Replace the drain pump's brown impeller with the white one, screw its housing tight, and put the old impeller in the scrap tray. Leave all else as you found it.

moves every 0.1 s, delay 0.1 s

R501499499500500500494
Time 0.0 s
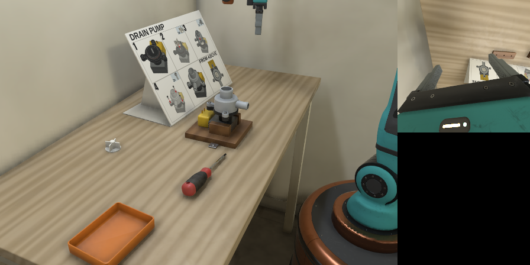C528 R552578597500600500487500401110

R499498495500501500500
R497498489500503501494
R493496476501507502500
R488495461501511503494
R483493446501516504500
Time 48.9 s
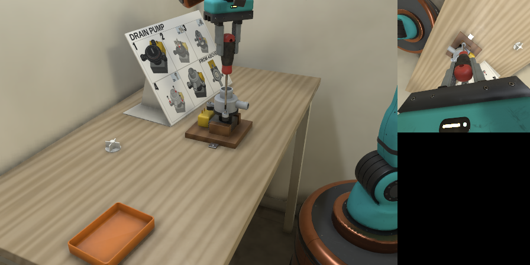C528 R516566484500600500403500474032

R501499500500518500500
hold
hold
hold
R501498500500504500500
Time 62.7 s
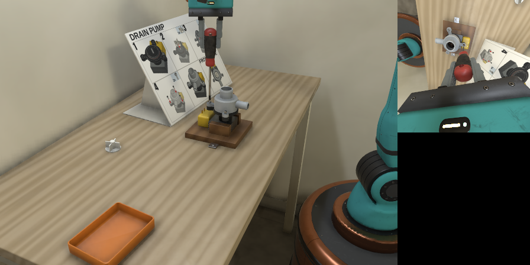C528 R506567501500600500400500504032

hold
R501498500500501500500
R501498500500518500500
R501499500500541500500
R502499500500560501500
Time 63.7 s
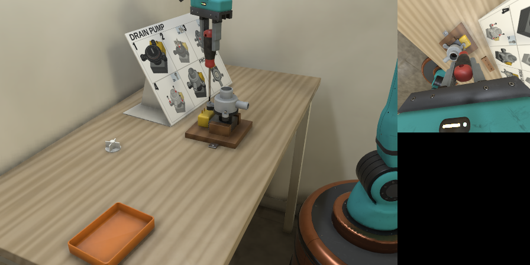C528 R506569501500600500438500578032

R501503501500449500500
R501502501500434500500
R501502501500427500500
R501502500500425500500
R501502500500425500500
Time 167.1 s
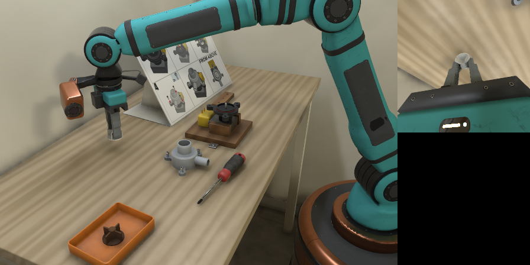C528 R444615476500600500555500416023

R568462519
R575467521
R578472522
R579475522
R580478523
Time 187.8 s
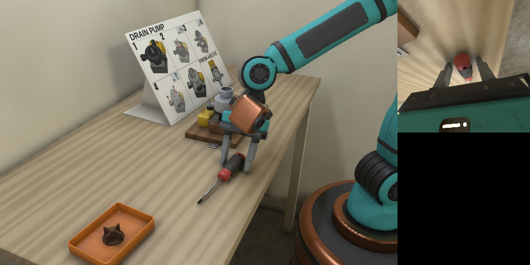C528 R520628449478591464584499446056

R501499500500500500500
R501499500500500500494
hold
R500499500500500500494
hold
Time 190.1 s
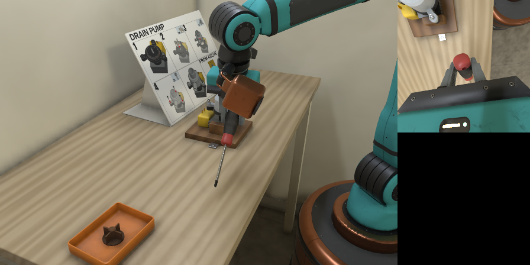C528 R518595455506597525596501473033

R491465518541481493500
R491476516541481495500
R492485514540482497500
R494495511536484498500
R496502508532487500500
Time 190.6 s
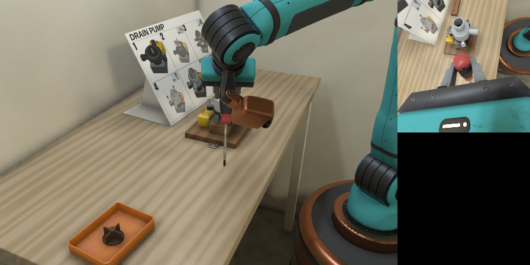C528 R514584462501570572600501498033

R498507505524491500500
R500509503515495501500
R500510502506497500500
R501509501498499500500
R501508500489499499500
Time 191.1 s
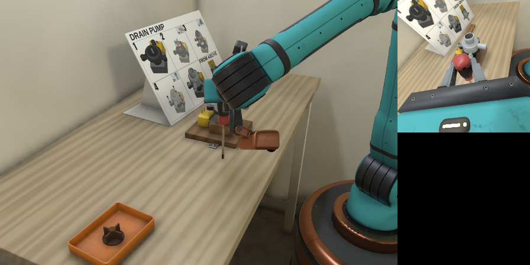C528 R513587463492549587600500509033

R501509500480500498500
R500510500473500497500
R500510500470500497500
R501509499468500497500
R501508498468500497500
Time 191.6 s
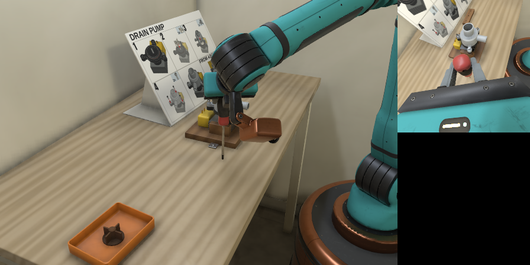C528 R513589463494570571600500509033

R502508497468500497500
R501507497468500497500
R501507496468500497500
R501507496468500497504
R502507495468500497500
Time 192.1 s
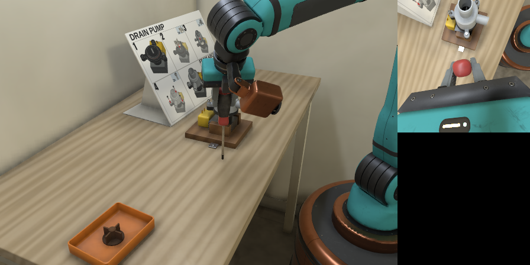C528 R513591461497593537600500509032

R502507494470500497500
R502507495474500498500
R501506496481500499500
R501505498488500499500
hold
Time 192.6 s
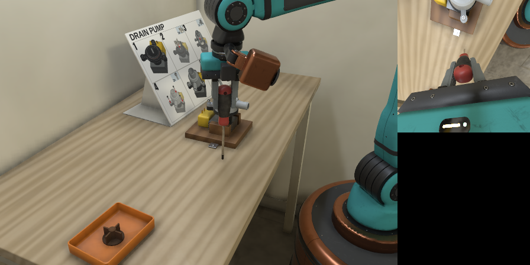C528 R513592460500600504600500509032

hold
hold
hold
R501501500499500500490
R501497500
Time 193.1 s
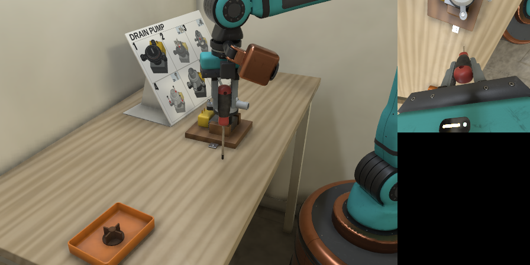C528 R513592460500600501600500509032

R501487500499499500500
R501476500499497500500
R502462503500489500500
R502453507500480500500
R502448514500466500500
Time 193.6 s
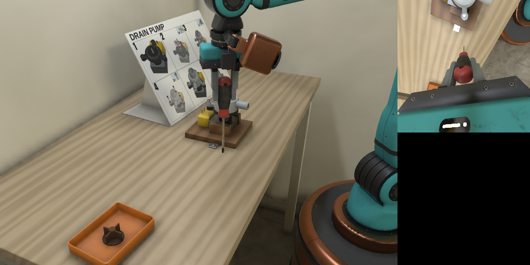C528 R513583460500600500598500518032

R503445520500454500500
R503446528500445500500
R504451534500440500500
R504462540501440500500
R504475544501443500500
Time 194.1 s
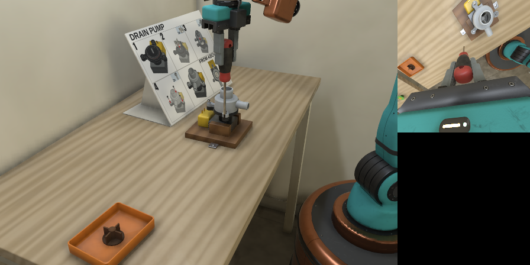C528 R514564471500600499562501578032

R503491541501452500500
R503504535501463500500
R502513523501476500500
R502516514
R501514506
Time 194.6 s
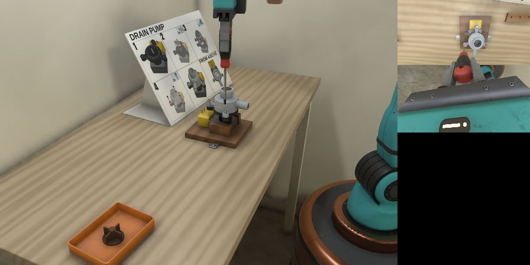C528 R515564483500600500518500598032

R501509502
hold
R501501500
hold
hold
hold
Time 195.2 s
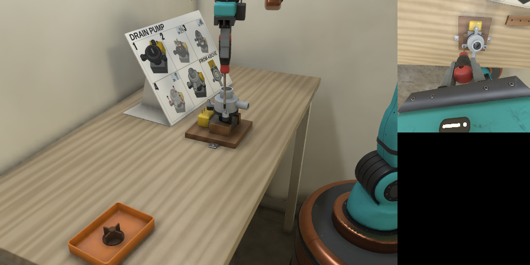C528 R515567483500600500517500599032

R503499500
R504500500
R505504500
R503508500500503501500
R502508501500522501500
R501505501500544500500
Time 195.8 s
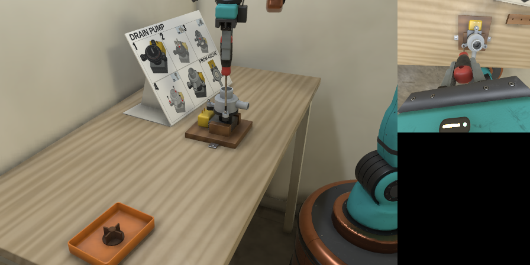C528 R516569483499600500521500598032

R501504501500562500500
R501503501500570499500
R502503501500573500500
R502503501500574500500
R502504501500575500500
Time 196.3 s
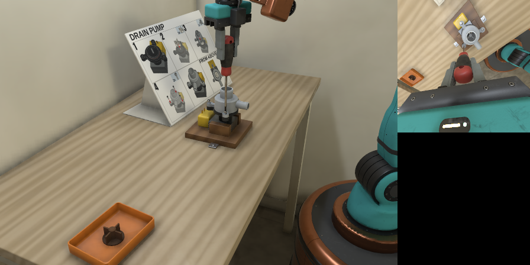C528 R516569484500600501590500544032

R502504501500575500500
R502504501500575500500
R502503501500574500500
R502503500500574500500
R502503500500574500500
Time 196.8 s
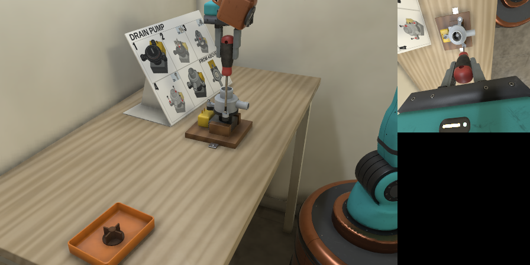C528 R516569484500600500585500447032

R502503499500575500500
R502502499500574500500
R502502499500574500500
R502502499500574500500
R501503499500575500500
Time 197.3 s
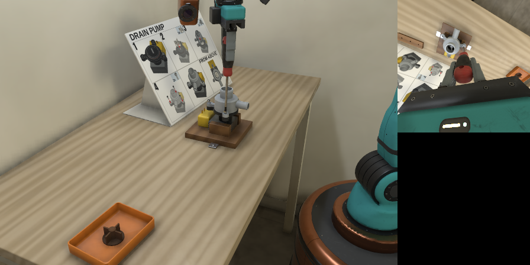C528 R517569483500600500500500400032

R501503499500575500500
R501503499500574500500
R500503499500574500500
R500503499500574500500
R500503499500575499500
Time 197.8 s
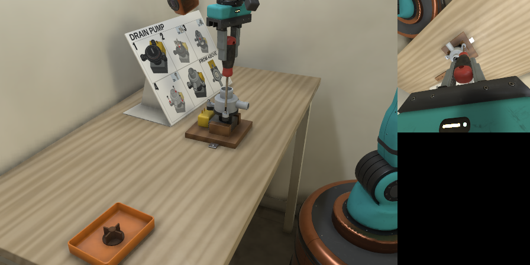C528 R517569483500600499415499447032

R500503499500575499500
R500503499500575499500
R500503500500574499500
R499503500500574499500
R500500500500560499500
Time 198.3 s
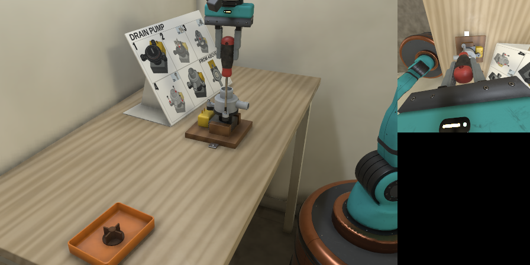C528 R516569483499600499410500544032

R500495500500538499500
R501493500500504500500
R502493500500470500500
R502495500500445500500
R502497500500432500500
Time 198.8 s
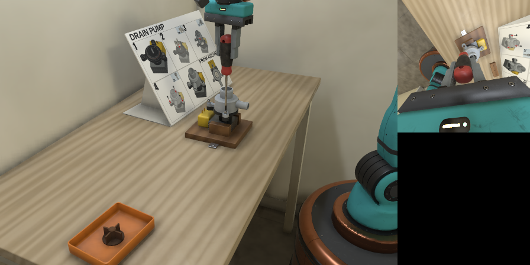C528 R516568483500600500412500548032

R502498500500428501500
R502498500500427501500
R503498500500426501500
R502498501500426500500
R502499501500426500500
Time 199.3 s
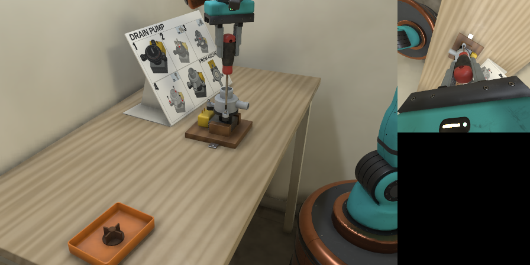C528 R517568483500600500412501452032

R502499501499426500500
R501499501499425500500
R501498501499425500500
R501499501499425500500
R501499501499426500500
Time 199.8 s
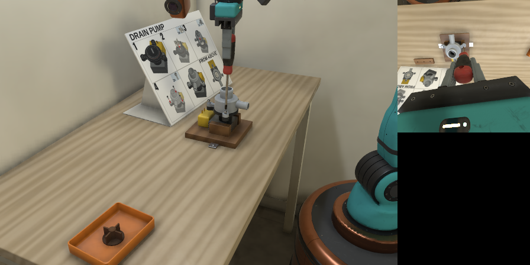C528 R517568483501600500495501400032

R501499502499426500500
R501499502500426500500
R500499501500426500500
R500499501500426500500
R500498501500425499500
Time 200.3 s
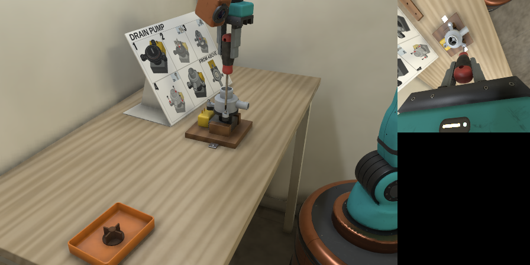C528 R517568484500600501582501443032

R500498501500427499500
R500498501500444499500
R500499500500466500500
R501499500
hold
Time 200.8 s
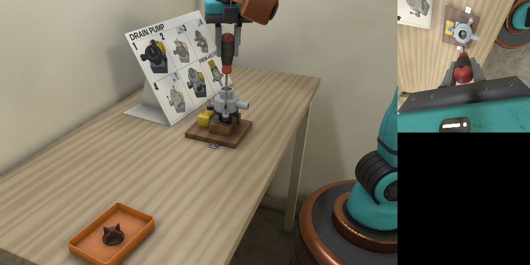C528 R516568484500600500600500509032

hold
hold
R500499500500477500500
R500499500500455500500
R500499499500435500500
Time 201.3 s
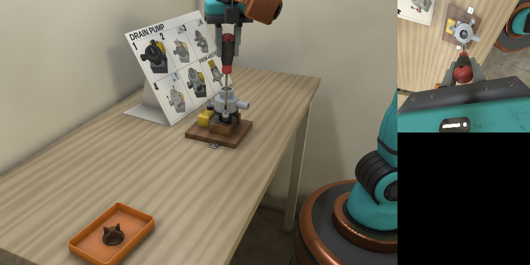C528 R516568484499600500596500528032

R500499499500429499500
R500502499501441499500
R500506499501463500500
R501507500501497500500
R502504500500530500500
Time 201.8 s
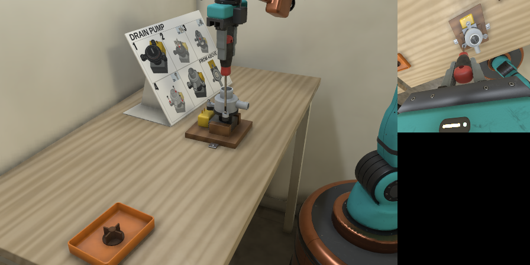C528 R516569483500600501557500582032

R502503501500555500500
R502502501500568500500
R503502501500573500500
R503502501500575500500
R503502500499575500500
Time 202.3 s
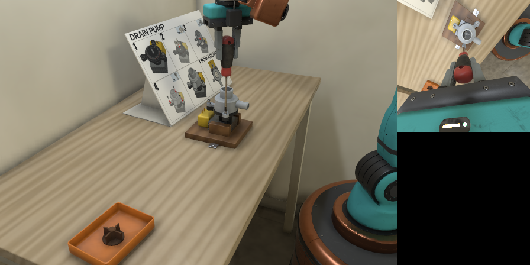C528 R516569484500600501599500512032

R503502500499576500500
R502502500500576500500
R502502499500576500500
R502502499500575500500
R502502499500575500500
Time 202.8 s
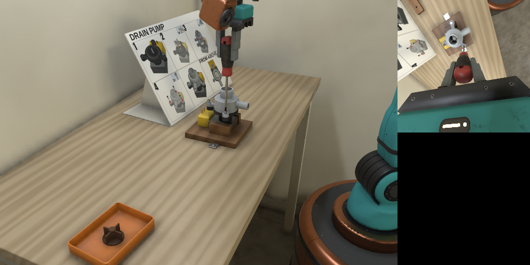C528 R516569483501600501562500421032

R502502499500575500500
R502503499500576500500
R502503499500576500500
R502502498500576500500
R501502498500575500500
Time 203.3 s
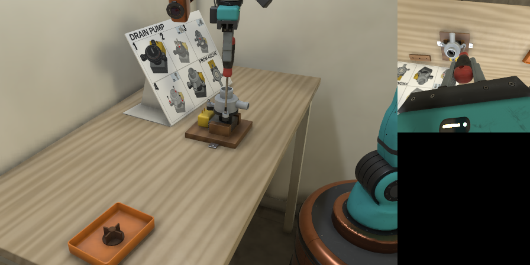C528 R517569483500600500465500406032

R501502498500575500500
R500502499500575500500
R500502499500576500500
R500502499500576500500
R500502499500576500500
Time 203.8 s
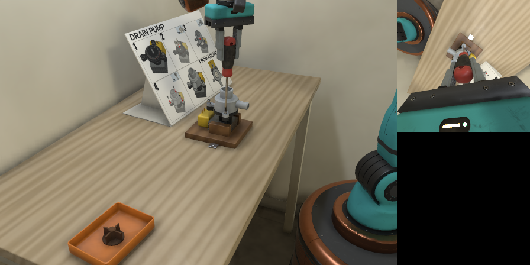C528 R516569483500600500402500480032

R500502499500575500500
R499502500500575500500
R499500500499565500500
R500495500499544499500
R501493500500512500500
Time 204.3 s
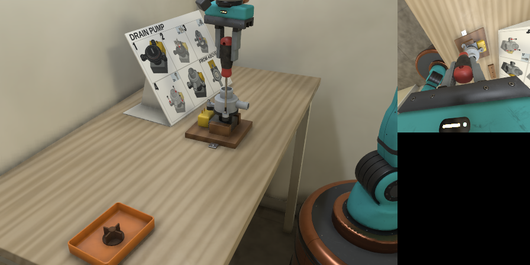C528 R516569483500600500425500566032

R502492500500477500500
R502494500500450500500
R502497500500434500500
R502499500500428500500
R502499500499426501500
